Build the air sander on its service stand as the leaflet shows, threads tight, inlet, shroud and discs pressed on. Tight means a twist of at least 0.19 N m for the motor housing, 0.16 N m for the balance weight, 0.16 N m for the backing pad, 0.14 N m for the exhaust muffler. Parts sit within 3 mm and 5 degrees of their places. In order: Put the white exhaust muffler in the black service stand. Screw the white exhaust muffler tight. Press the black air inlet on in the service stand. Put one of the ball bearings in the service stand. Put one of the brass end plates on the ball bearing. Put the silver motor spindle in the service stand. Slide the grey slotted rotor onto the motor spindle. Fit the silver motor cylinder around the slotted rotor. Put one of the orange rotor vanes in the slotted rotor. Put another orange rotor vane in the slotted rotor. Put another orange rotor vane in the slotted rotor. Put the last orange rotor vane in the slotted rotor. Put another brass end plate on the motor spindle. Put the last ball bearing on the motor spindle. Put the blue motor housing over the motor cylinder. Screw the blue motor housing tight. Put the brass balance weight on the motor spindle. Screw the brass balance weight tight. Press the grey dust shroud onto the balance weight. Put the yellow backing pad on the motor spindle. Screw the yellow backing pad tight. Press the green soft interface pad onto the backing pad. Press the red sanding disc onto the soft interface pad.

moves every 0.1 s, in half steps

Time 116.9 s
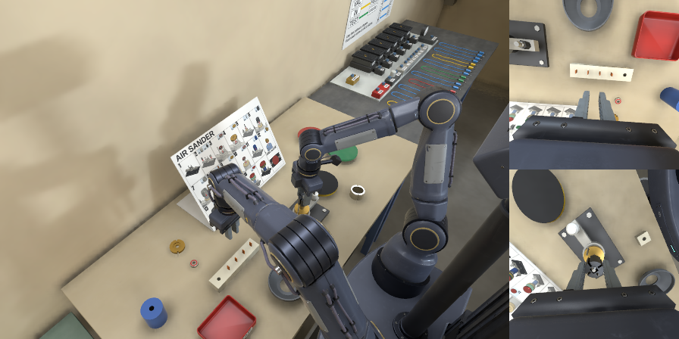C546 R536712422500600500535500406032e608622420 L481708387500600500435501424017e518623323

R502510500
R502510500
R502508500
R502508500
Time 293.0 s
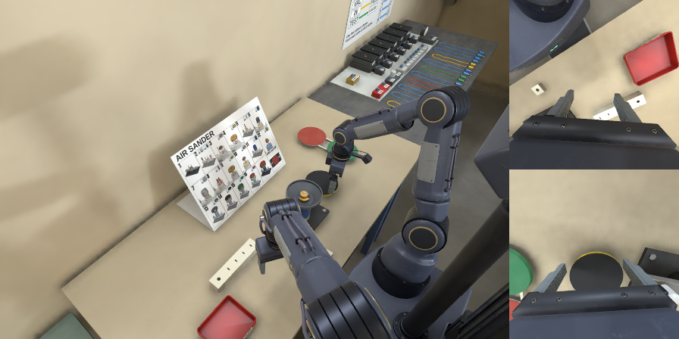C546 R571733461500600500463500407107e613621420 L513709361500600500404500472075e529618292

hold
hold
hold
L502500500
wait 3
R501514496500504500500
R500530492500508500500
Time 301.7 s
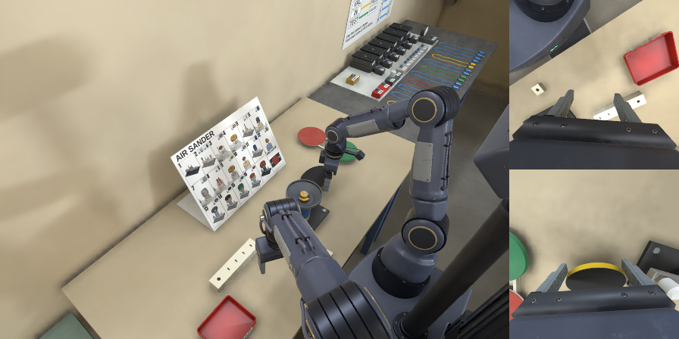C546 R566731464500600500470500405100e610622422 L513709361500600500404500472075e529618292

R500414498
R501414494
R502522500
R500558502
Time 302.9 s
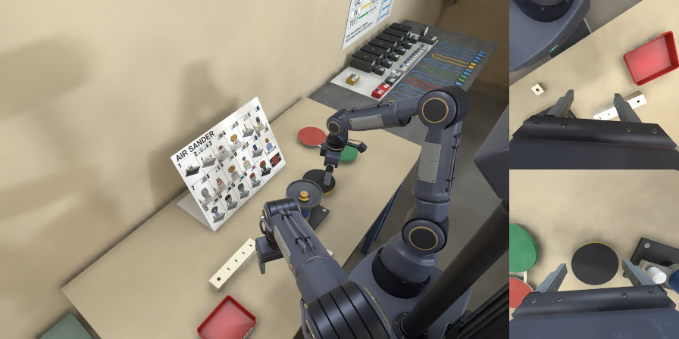C546 R565725464500600500470500405102e613621420 L513709361500600500404500472075e529618292

R513530495500498500506
R515538495
R515540495500498500508
R510536498500498500500
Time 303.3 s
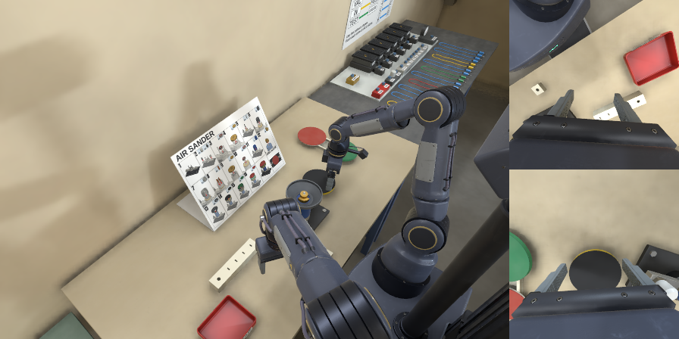C546 R568733463500600500471500404110e611622422 L513709361500600500404500472075e529618292

R505532497
R502530498
R502526498
R502522500
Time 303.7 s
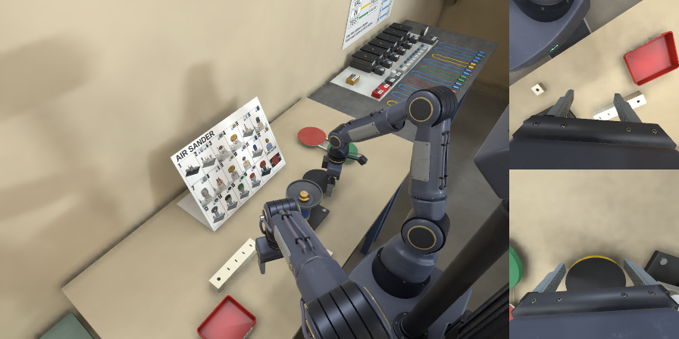C546 R569740463501600500471500404110e608624425 L513709361500600500404500472075e529618292

R502516500
R500508500
R496502501
R494500501
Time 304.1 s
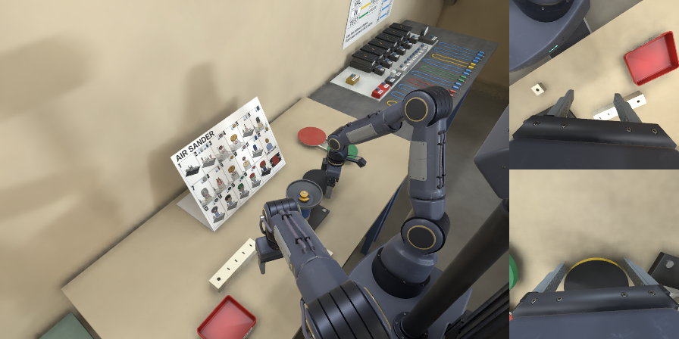C546 R568742463500600500471500404110e606625426 L513709361500600500404500472075e529618292

R494500501
R496498499
R498498498
R498498498
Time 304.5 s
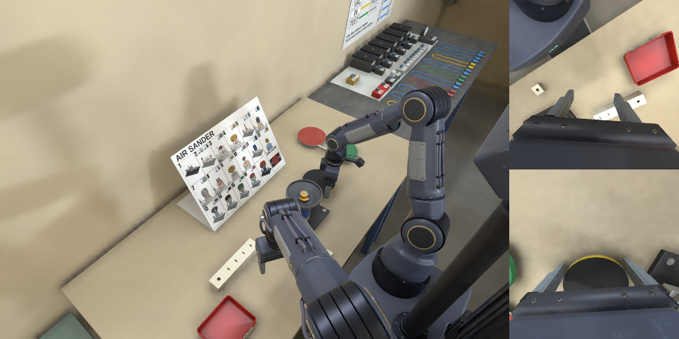C546 R567742463501600500471500404110e605625427 L513709361500600500404500472075e529618292

R498498500
R498498500
R498498500
hold
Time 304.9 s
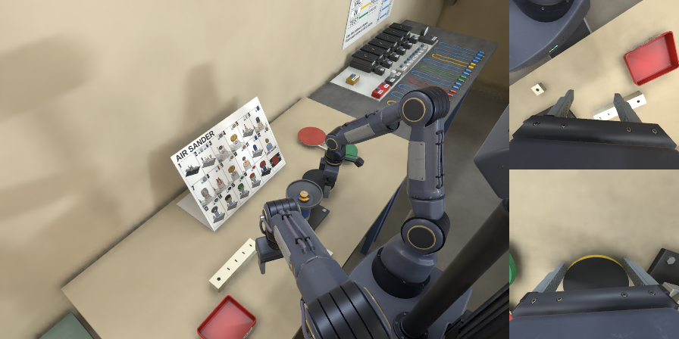C546 R567742464501600500471500404110e605626427 L513709361500600500404500472075e529618292

hold
R500498498
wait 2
R504498497500502500500
R505498497500506500500
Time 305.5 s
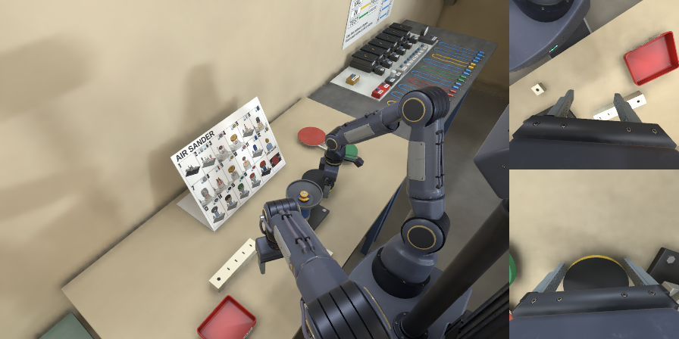C546 R567742464501600500470500405110e605625427 L513709361500600500404500472075e529618292

R505498495500512500500
R505498493500516500500
R500500492500514500500
R497500495500508500500
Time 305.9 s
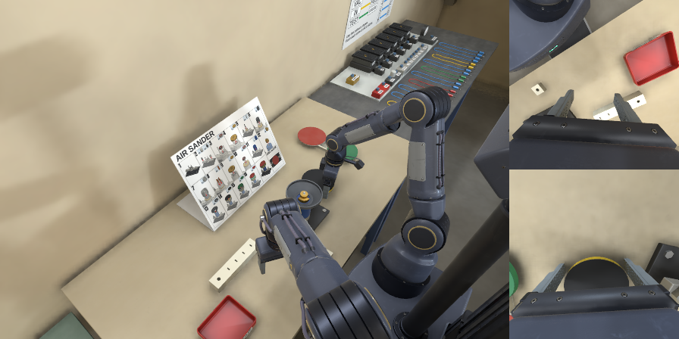C546 R567742463501600500461500408110e605625426 L513709361500600500404500472075e529618292

R496500499500504500500
R496498501
R496498501
R496498499
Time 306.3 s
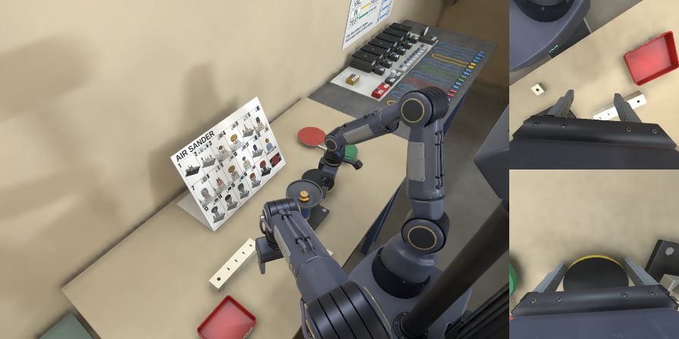C546 R566742463501600500460500408110e604625426 L513709361500600500404500472075e529618292

R496498499
R496498501
hold
R498498500
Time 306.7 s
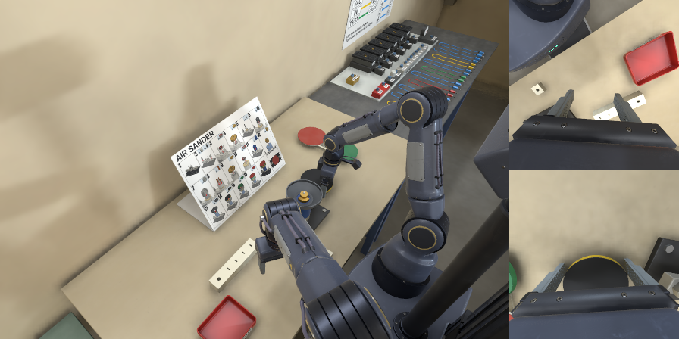C546 R565742463501600500460500408110e604625426 L513709361500600500404500472075e529618292

hold
hold
hold
R504498497
R505498497500502500500
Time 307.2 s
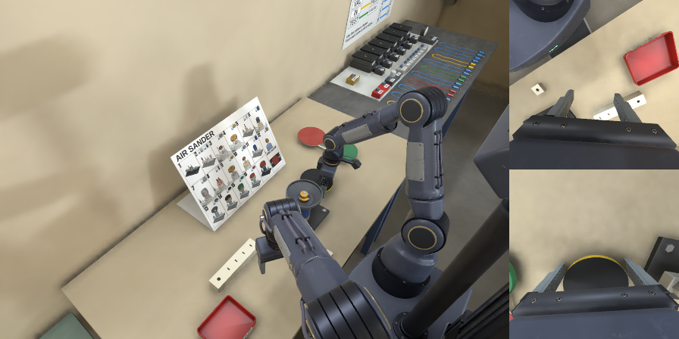C546 R565742463501600500460500408110e603625426 L513709361500600500404500472075e529618292

R505498495502504500500
R501500496502506500500
R498500498
hold
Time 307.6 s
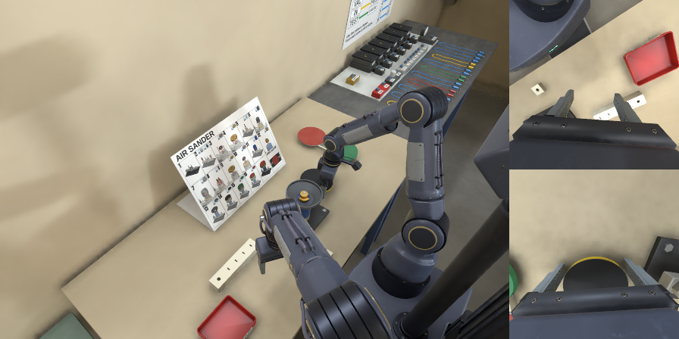C546 R565742463501600500457501410110e603625426 L513709361500600500404500472075e529618292

R496498501
R496498501
R496498501
hold
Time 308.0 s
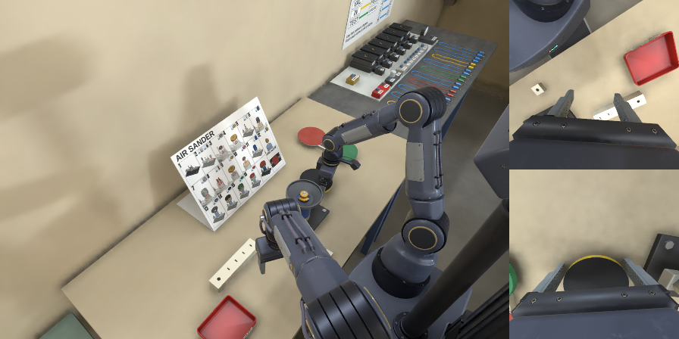C546 R564742463501600500457501410110e603625426 L513709361500600500404500472075e529618292

hold
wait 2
R500498500500500500492
hold
hold
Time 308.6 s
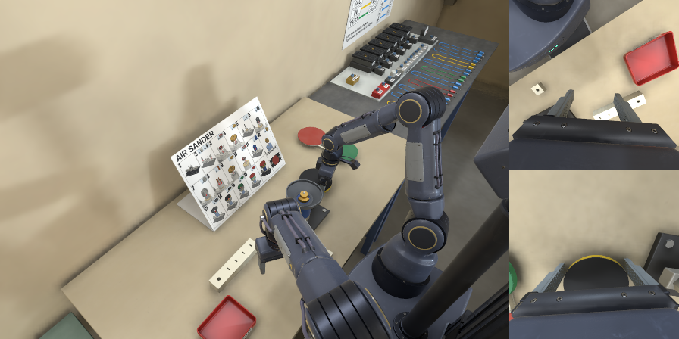C546 R564742463501600500457501410110e602626426 L513709361500600500404500472075e529618292

hold
R502498498500500500490
hold
hold
R502494500
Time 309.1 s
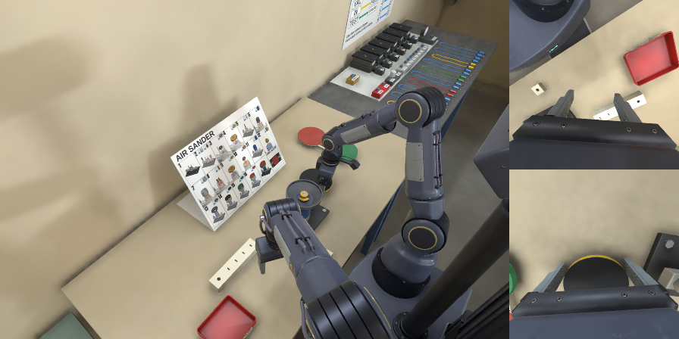C546 R564742463501600500457500410109e602626426 L513709361500600500404500472075e529618292

R502492500
hold
hold
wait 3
R502470498
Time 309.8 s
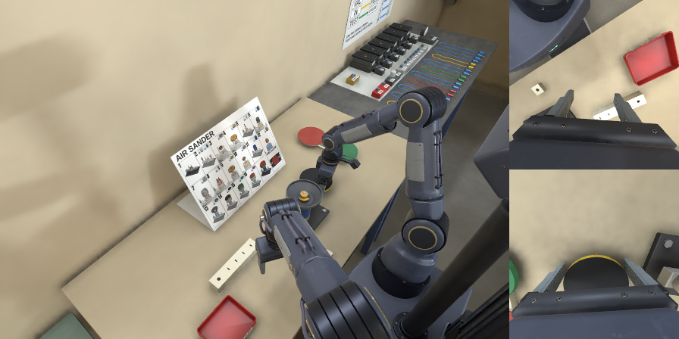C546 R564741463501600500457500410109e603625426 L513709361500600500404500472075e529618292

R502442498
R504420499
R502414500
R498412498
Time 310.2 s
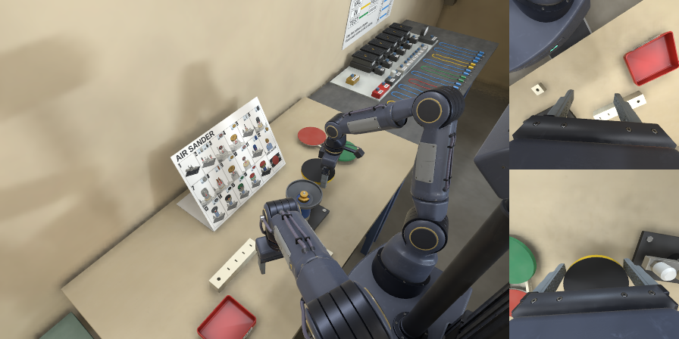C546 R565726463501600500457501410109e611621420 L513709361500600500404500472075e529618292

R495412497
R497412496
R498414488
R488424464
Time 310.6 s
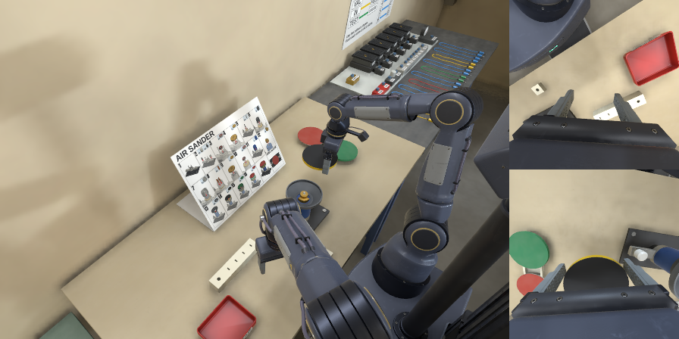C546 R564708463501600500457500410109e619619415 L513709361500600500404500472075e529618292

R476438435
R465456411
R458466398
R460474396
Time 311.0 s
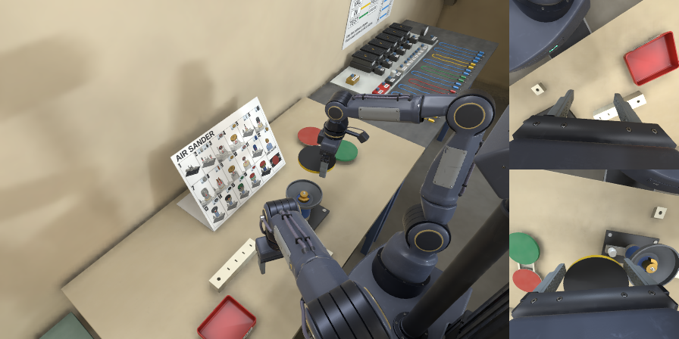C546 R557697446501600501457501410109e624618410 L513709361500600500404500472075e529618292

R461476402
R462476404
R460478404
R470494423
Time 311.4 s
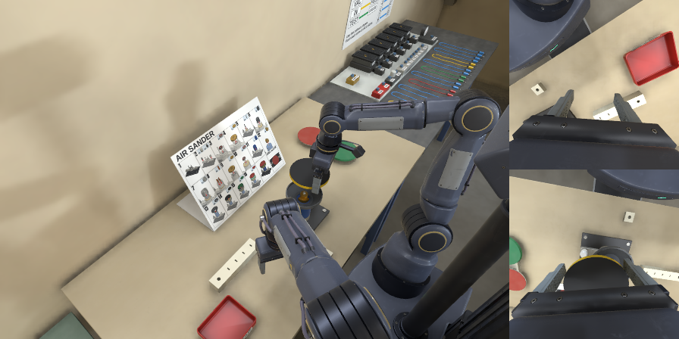C546 R548693425501600501457501410109e623617409 L513709361500600500404500472075e529618292

R480512445
R490528469
R498534490
R502530500
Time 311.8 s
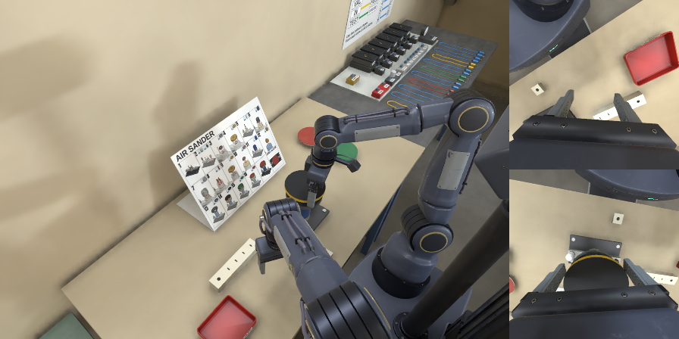C546 R545698417501600500457501410109e619617409 L513709361500600500404500472075e529618292

R502520502
hold
hold
hold
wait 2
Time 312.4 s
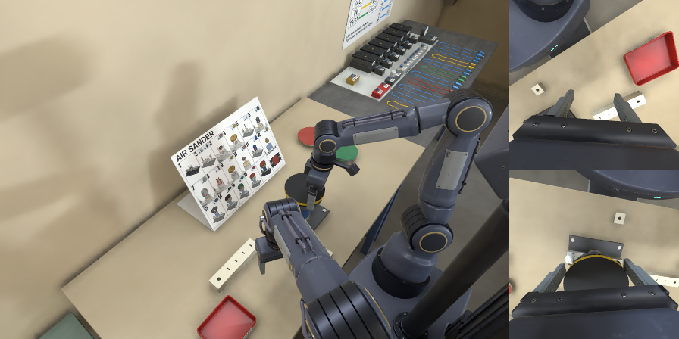C546 R545700418501600500457501410109e618617409 L513709361500600500404500472075e529618292

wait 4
R502500500
hold
hold
hold
R504498499500500502500
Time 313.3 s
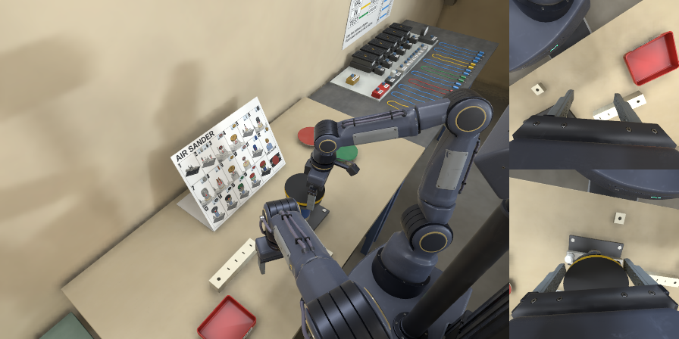C546 R545701418501600500457501410109e618617409 L513709361500600500404500472075e529618292

R504500501500502502500
R503502504
R502504502
R502504500
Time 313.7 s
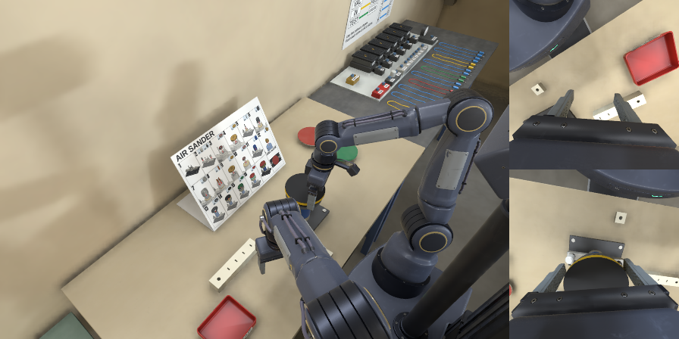C546 R545702418501600500457500410109e619617409 L513709361500600500404500472075e529618292

R502504498
R502504498
hold
R502502500
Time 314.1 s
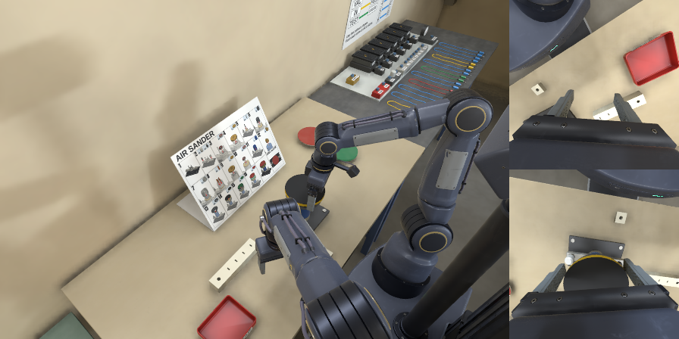C546 R545703418500600500457500410109e619617409 L513709361500600500404500472075e529618292

R502502500
R502504500
R502504498
R502498500
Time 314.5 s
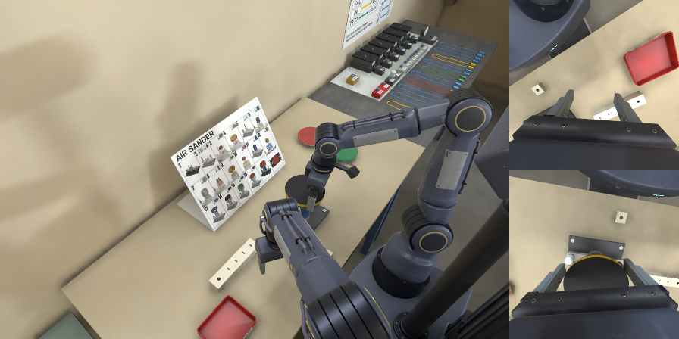C546 R545703418500600500457500410109e618617409 L513709361500600500404500472075e529618292

hold
hold
hold
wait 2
R496498489500534500500
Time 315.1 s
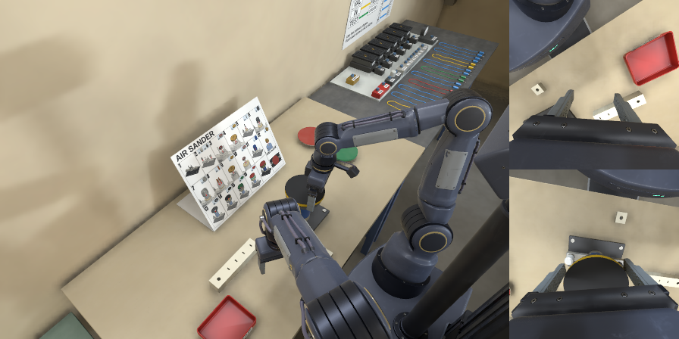C546 R545703418500600500454500411109e618617409 L513709361500600500404500472075e529618292

R490500482500568500500
R485500479500580502500
R481500479500584502500
R478500484500584500500
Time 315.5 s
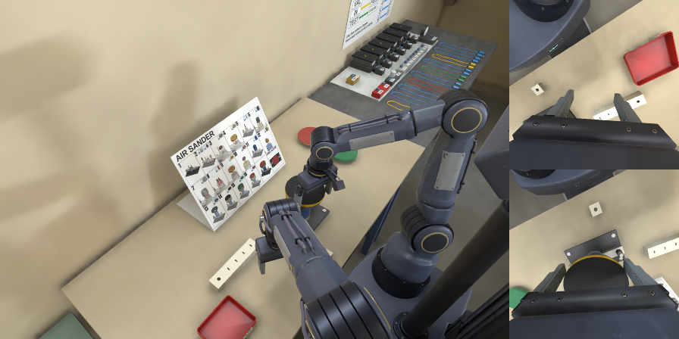C546 R541703414500600500412500453109e615616408 L513709361500600500404500472075e529618292

R475500489500584500500
R476500493500582500500
R475500497500580502500
R474500501500582502500
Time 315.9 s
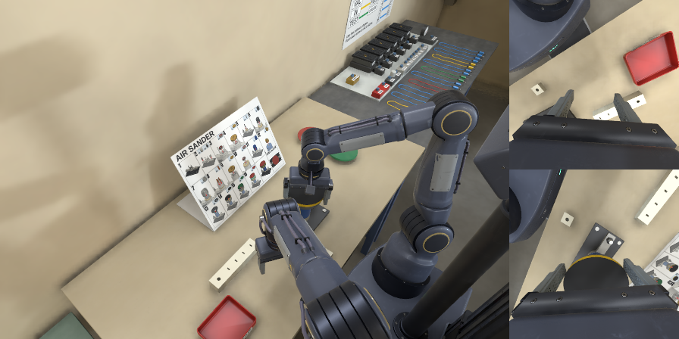C546 R535703413500600500401500513109e609616406 L513709361500600500404500472075e529618292

R475500505500582502500
R475498509500582502500
R478498513500582502500
R481498516500582502500
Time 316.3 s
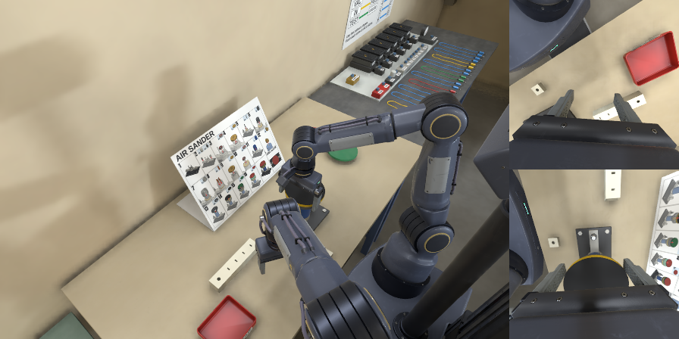C546 R531703415500600500421500562109e603617404 L513709361500600500404500472075e529618292

R484498520500584502500
R486498523500584500500
R491498524500582500500
R495498527500582500500
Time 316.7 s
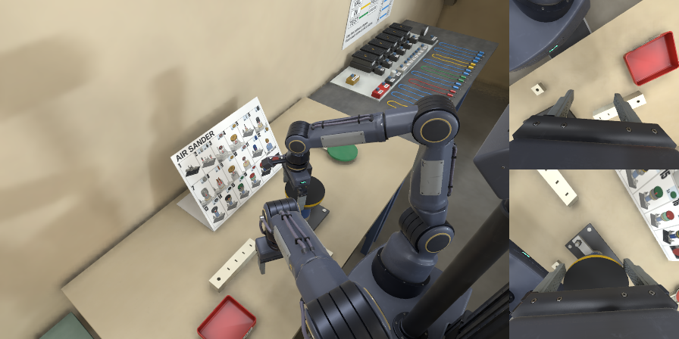C546 R527703420499600499480500598109e599617402 L513709361500600500404500472075e529618292

R499498525502576502500
R501496516502548500500
R501494506502516500500
hold
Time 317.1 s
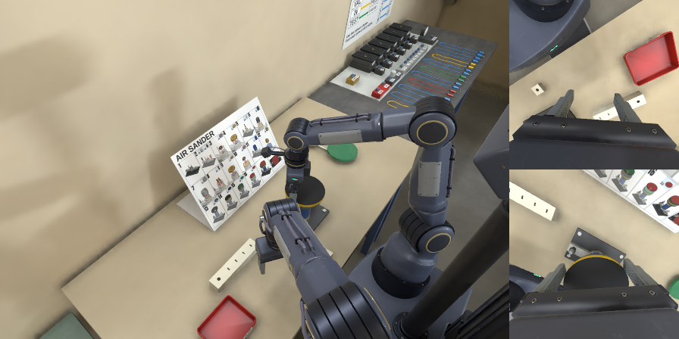C546 R527703423499600500509500600109e597617400 L513709361500600500404500472075e529618292

R502492500
hold
hold
hold
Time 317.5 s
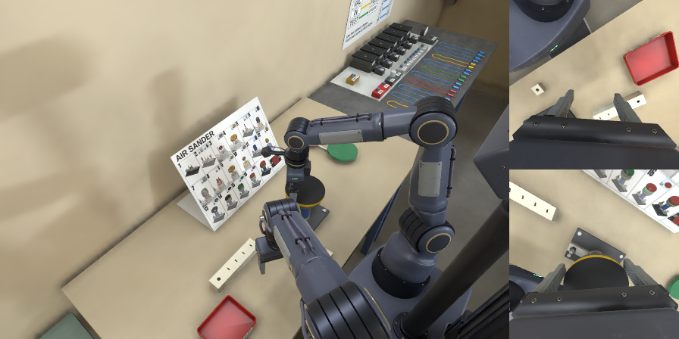C546 R527703423499600500509500600109e597617400 L513709361500600500404500472075e529618292

hold
R502498500
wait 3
R502498500500500500514
hold
R500498500
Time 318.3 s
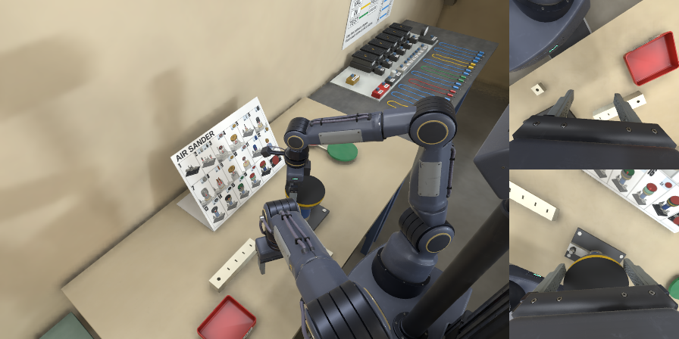C546 R527703423499600500509500600110e597617400 L513709361500600500404500472075e529618292

R494498501
R492492500
R494480499
R502476498500482500486
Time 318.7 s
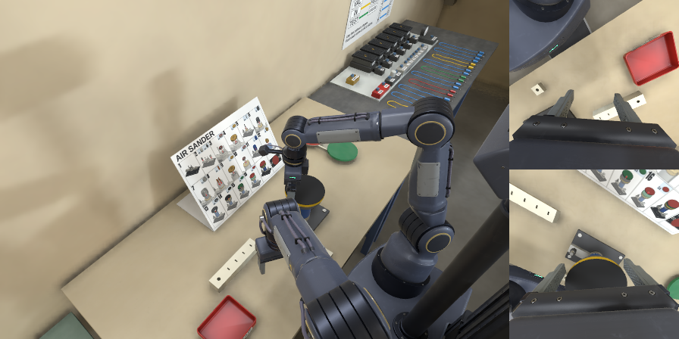C546 R525701423499600500509500600110e596617400 L513709361500600500404500472075e529618292

R508484498500436500500
R512494500500398500500
R514498499500382500500
R514498499500378500500
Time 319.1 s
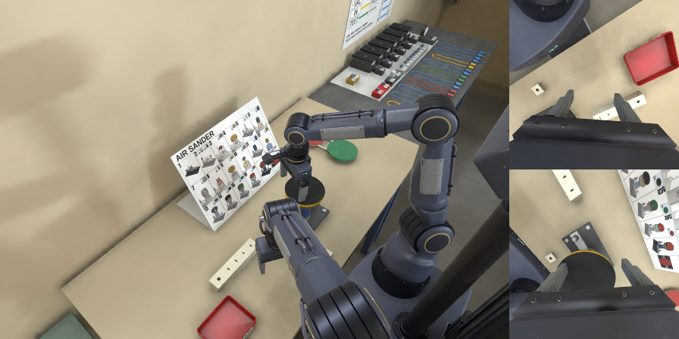C546 R527699423500600500447500585096e600617404 L513709361500600500404500472075e529618292

R512498498500380500500
R512498498500380500500
R512498500500382500500
R512498500500382500500
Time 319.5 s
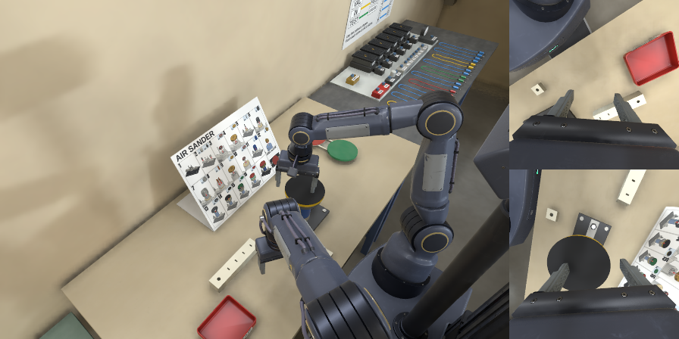C546 R529699423500600500401500512096e603618408 L513709361500600500404500472075e529618292

R512498498500380500500
R514500497500378500500
R514500499502378500500
R512498500502382500500
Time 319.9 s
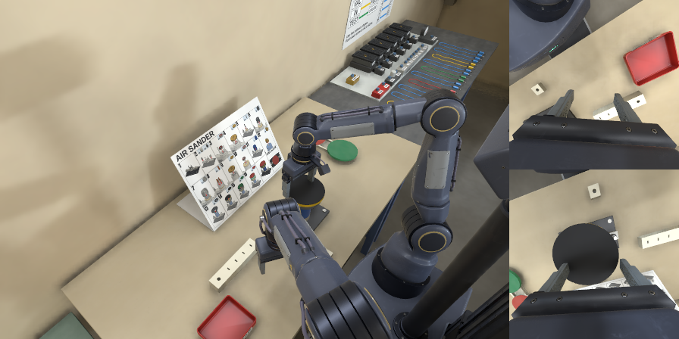C546 R531699423500600500430500429096e606618411 L513709361500600500404500472075e529618292

R512498498500382500500
R511500496500382498500
R512500498500380500500
R512498498500378500500
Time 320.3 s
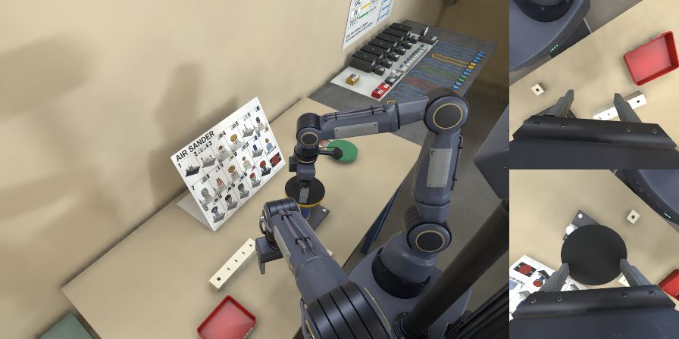C546 R534699423500600500511500401096e609619414 L513709361500600500404500472075e529618292

R514498497500382500500
R514498497502382500500
R512498500502382500500
R510498498500382500500
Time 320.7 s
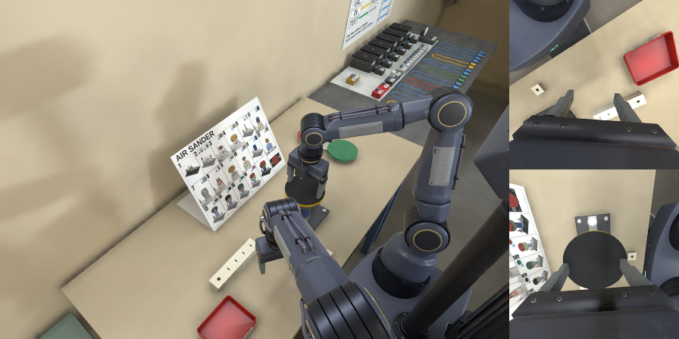C546 R536699422500600501584501445096e612619416 L513709361500600500404500472075e529618292

R506498499500378500500
R504498499500380500500
R502498498500378500500
R502498498500380500500
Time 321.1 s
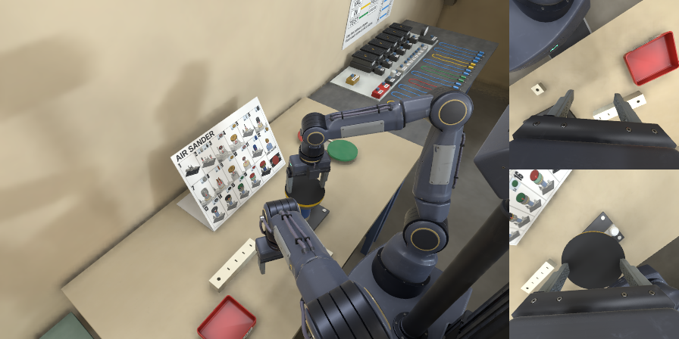C546 R537698422499600500595500532096e613620418 L513709361500600500404500472075e529618292

R502498500502380500500
R502500500502396500500
R502500498500446500500
hold
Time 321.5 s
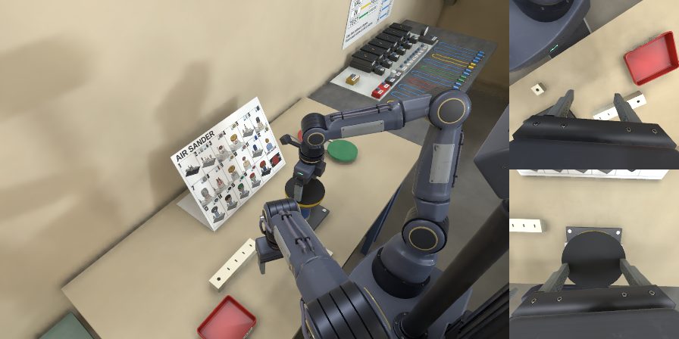C546 R537698422500600501554500584096e613621420 L513709361500600500404500472075e529618292

hold
R502506500
R502514500500508500500
R502512500500548500500
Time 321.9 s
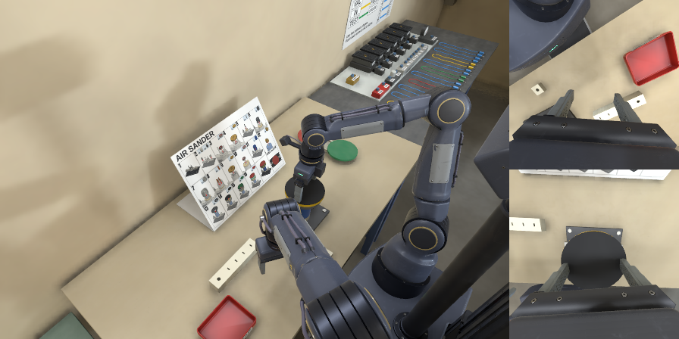C546 R537699422499600500553500585096e613621420 L513709361500600500404500472075e529618292

R500508500500590500500
R500508500500610500500
R502508500500614500500
R502508502500616502500
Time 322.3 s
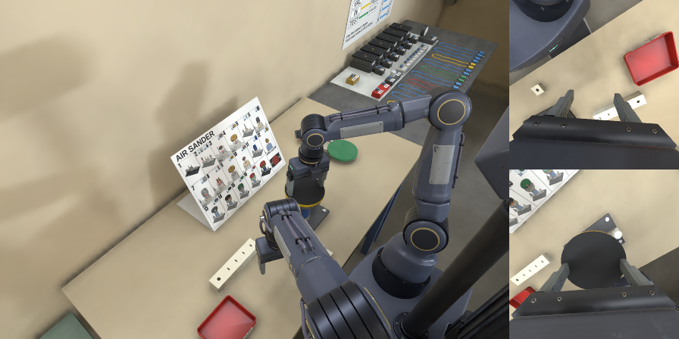C546 R537699422500600501597500525096e612620418 L513709361500600500404500472075e529618292

R502508502500614500500
R502508502500618500500
R502508502500616500500
R502508502500614500500
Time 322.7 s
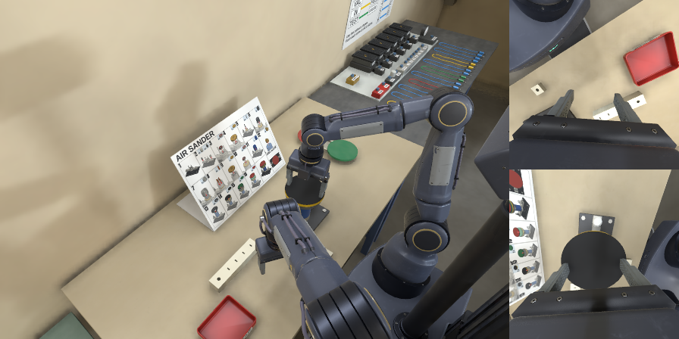C546 R536699422500600500583500444096e612619416 L513709361500600500404500472075e529618292

R502508502500614500500
R502508502502616500500
R502508502502616500500
R504508501500616500500
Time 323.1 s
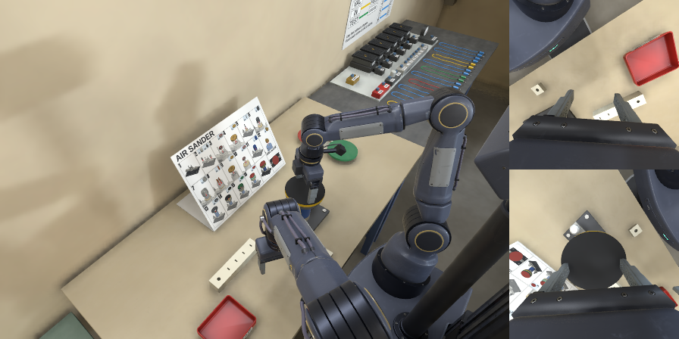C546 R536699422500600500513500401096e611619414 L513709361500600500404500472075e529618292

R504508501500614500500
R504508501500618500500
R504508499500616500500
R504508499500614498500
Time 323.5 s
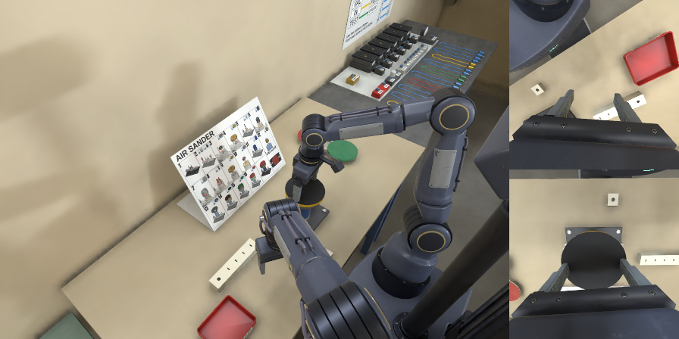C546 R536700423500600500435500424096e611618412 L513709361500600500404500472075e529618292

R504508501500616498500
R502508502500616500500
R502508500500616500500
R502508500500616500500
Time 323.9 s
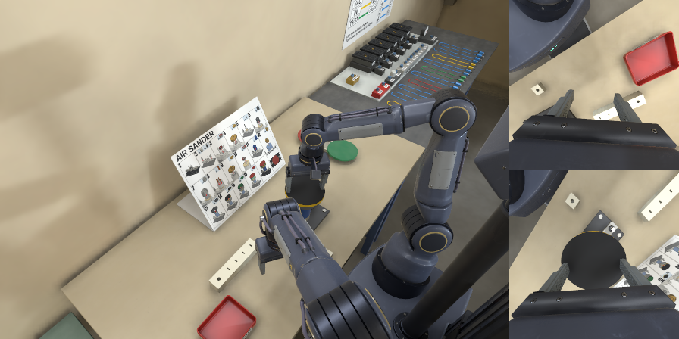C546 R536700423500600500400500499096e610617410 L513709361500600500404500472075e529618292

R502508500500618500500
R502508500500618500500
R502508500500616500500
R502510500500616500500
